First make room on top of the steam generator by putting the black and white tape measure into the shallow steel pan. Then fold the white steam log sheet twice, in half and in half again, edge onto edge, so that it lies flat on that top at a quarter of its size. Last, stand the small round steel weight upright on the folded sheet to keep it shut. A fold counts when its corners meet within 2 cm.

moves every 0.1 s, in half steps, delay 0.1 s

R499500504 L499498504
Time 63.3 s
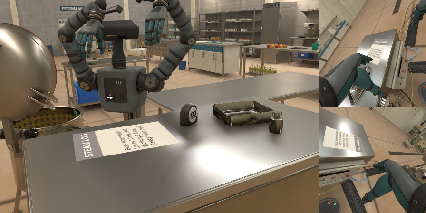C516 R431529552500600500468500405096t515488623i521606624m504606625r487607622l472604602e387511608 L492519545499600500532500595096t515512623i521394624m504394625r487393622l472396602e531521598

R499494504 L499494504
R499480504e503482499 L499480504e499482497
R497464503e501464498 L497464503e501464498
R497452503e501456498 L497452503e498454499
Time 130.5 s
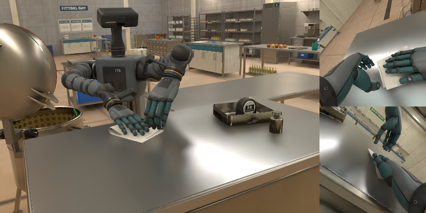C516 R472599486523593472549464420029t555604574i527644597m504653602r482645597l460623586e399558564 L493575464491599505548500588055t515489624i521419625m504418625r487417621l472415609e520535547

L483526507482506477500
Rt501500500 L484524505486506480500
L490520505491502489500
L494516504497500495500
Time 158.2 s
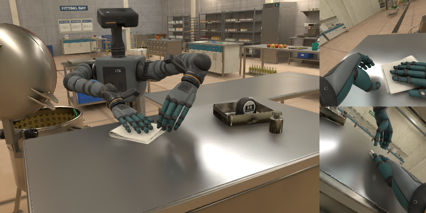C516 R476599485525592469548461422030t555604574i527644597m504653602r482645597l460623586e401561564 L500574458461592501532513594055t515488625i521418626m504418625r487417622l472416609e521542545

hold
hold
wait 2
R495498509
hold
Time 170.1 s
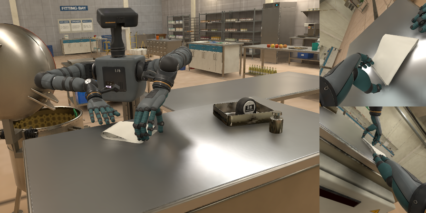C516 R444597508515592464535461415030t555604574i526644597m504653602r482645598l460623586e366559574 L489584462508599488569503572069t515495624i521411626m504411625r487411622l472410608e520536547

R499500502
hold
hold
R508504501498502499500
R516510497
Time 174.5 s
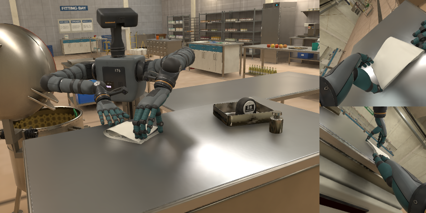C516 R453599507515592463535460415030t555604574i526644597m504653602r482645598l460623586e374561570 L488582461502598483568511573078t515500625i521406626m504406625r487406622l472405607e524536549

Lt500492500i499504500m500503500r500505500l500504502
Lt500488501i499506501m500504500
R501498504497500501500 L499504504499498502500t500492500i500503500m500502500r500501500l500501501
R501498503 L497504501499496502500t500499500i500497500m500497500r500496500l500497499
L496506499t501506499i500494499m500495500r500494500l500495498
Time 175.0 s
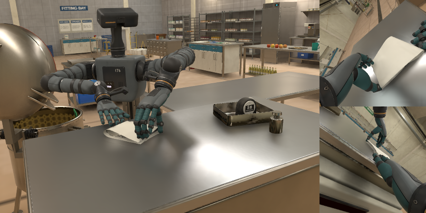C516 R454599508515591462535459416030t555604574i526644597m504653602r482645598l460623586e374561570 L488582461502599483567511573070t514495625i521411626m504409625r487410622l472408608e523536549

Ri501500500 L496504501498498499500t501507499i500494499r500495500l500495498
L499506504500498500500t501506499
L501506504503498499500t501505499i500499500m500499500
L500506506504498495500t502505500
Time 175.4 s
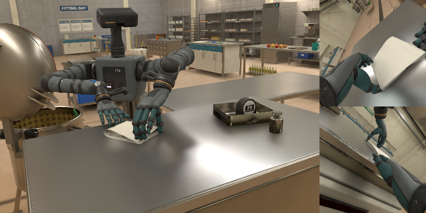C516 R453599507515591462535459416030t555604574i527644597m504653602r482645598l460623586e374561570 L488583460503599484566511575081t514500624i521404625m504405625r487404622l472403606e522536548

L500508506504500493500
L499508504506500494500
L497508503506500494500t502502500
L497506503506500494500t502501500
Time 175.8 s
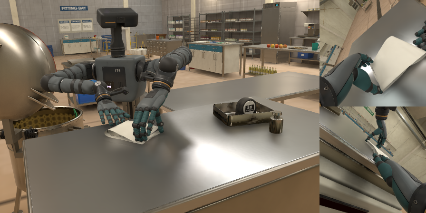C516 R454599507515591462535459416030t555604574i527644597m504653602r482645598l460623586e374561570 L488584460508599488566504575085t514504624i521404625m504404625r487404622l472403606e519536546

L499504504506500494500i500501500r500501500l500501501
L498504506t501494501i500504501m500502500r500506500l500505502
Lt500488502i500507501m500503500
R499500502 Lt500485502i500508501m500504500
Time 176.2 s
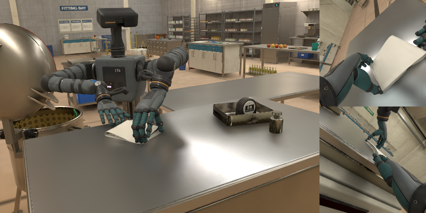C516 R454599507515591462535459416030t555604574i527644597m504653602r482645598l460623586e374561570 L488584460510599491566500575082t515502625i520404625m504405625r487408622l472406608e517535545

Lt500490501
Lt501495500i500506501m500501500r500501500l500501500
Lt501500499i500503500
Lt501502499r500502500l500501501
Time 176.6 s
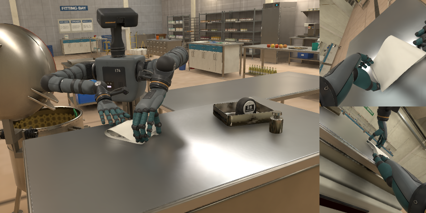C516 R454599507515591462535459416030t555604574i527644597m504653602r482645598l460623586e374561570 L488584460510599491566500575070t515493626i520408626m504408625r487410622l472409608e517535545

Lm500501500r500502500l500502501
Li501503500r500503500l500503501
Lm500502500r500503500
R499498504 Lt500501500l500502500
R496490505501502498500 L502506507503500497500t500502500
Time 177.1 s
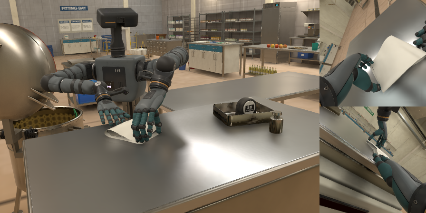C516 R454599507515591462535459416030t555604574i527644597m504653602r482645598l460623586e374561570 L487584460510599491566501575071t515495625i521408625m504410625r487414622l472412609e517535545

R494482506501504498500 L502506507504500495500r500501500
R501478504501508498500 L503506505507500492500
R508480503500512500500 L501504504508500490500
R515484499500512500500 L501506504507504492500
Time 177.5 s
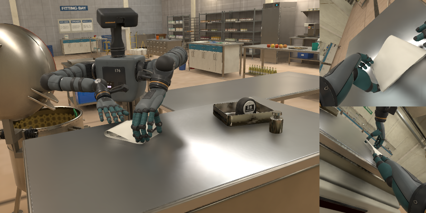C516 R454595508514591462530459414030t555604574i527644597m504653602r482645598l460623586e376559569 L488583460513599493566497575073t515497625i521407625m504410625r487415622l472413609e514535544

R521490494500512500500 L505508504504508495500t500505499i500496500m500494500r500489500l500491497
R521496494500512500500 L505508504503510499500
R518500496500510500500 L505510504503510499500i500495501
R511506498 L501510504498506499500i500496500
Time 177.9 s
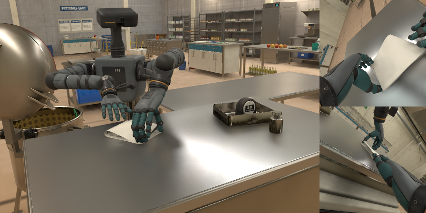C516 R458594506511591461523459411030t555604574i527644597m504653602r482645598l460623586e383559566 L489583459513599493570496571081t515501624i521405625m504405625r487405622l472405607e512537543

R504512499 L498512506497502501500
R503512499 L498510506499500502500
R503508499
R504506499 Li501500500
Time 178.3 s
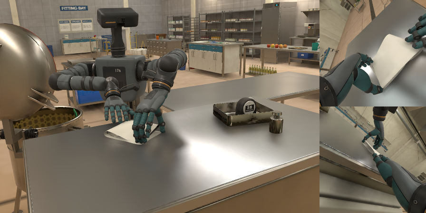C516 R460596505510591461521460411030t555604574i527644597m504653602r482645598l460623586e385560566 L489584459510599490572500570083t515502624i521403625m504404625r487404622l472404606e515538544

R504506501
R504508499
R504508499 Li501501500
hold
